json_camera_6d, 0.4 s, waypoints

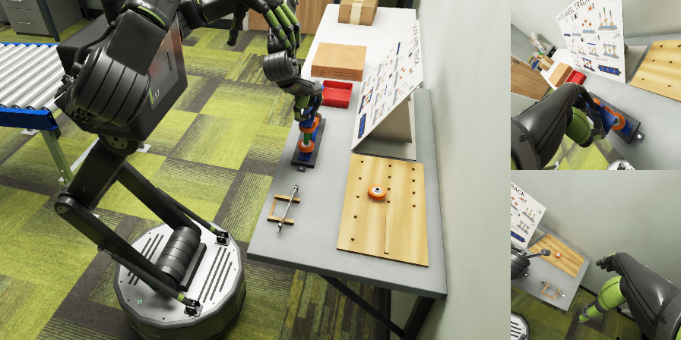R 13 -234 737, 3 74 67, 96 16 -22, 96, tips 15 -12 123, 21 106 124, 4 106 125, -13 107 122, -28 104 102. L 148 -149 1141, 3 74 67, -71 49 -51, 11, tips 17 -28 106, 17 -65 108, 7 -43 73, -10 -40 65, -21 -39 59. Base. Camera 1599, -3 -75 -67
{"right": {"position": [0.013, -0.234, 0.737], "rotation": [0.274, -0.649, 0.710, 0.961, 0.162, -0.223], "gripper": 0.096, "thumb": [0.015, -0.012, 0.123], "index": [0.021, 0.106, 0.124], "middle": [0.004, 0.106, 0.125], "ring": [-0.013, 0.107, 0.122], "little": [-0.028, 0.104, 0.102]}, "left": {"position": [0.148, -0.149, 1.141], "rotation": [0.707, 0.457, -0.540, -0.707, 0.491, -0.510], "gripper": 0.011, "thumb": [0.017, -0.028, 0.106], "index": [0.017, -0.065, 0.108], "middle": [0.007, -0.043, 0.073], "ring": [-0.010, -0.040, 0.065], "little": [-0.021, -0.039, 0.059]}, "base": [0.000, 0.000, 0.000]}

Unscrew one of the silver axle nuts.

{"right": {"position": [0.013, -0.235, 0.738], "rotation": [0.274, -0.649, 0.710, 0.961, 0.161, -0.223], "gripper": 0.096, "thumb": [0.015, -0.012, 0.123], "index": [0.021, 0.106, 0.124], "middle": [0.004, 0.106, 0.125], "ring": [-0.013, 0.107, 0.122], "little": [-0.028, 0.104, 0.102]}, "left": {"position": [0.151, -0.149, 1.141], "rotation": [-0.159, 0.661, -0.733, -0.987, -0.080, 0.141], "gripper": 0.011, "thumb": [0.017, -0.028, 0.107], "index": [0.018, -0.066, 0.107], "middle": [0.006, -0.043, 0.074], "ring": [-0.010, -0.041, 0.066], "little": [-0.021, -0.039, 0.059]}, "base": [0.000, 0.000, 0.000]}
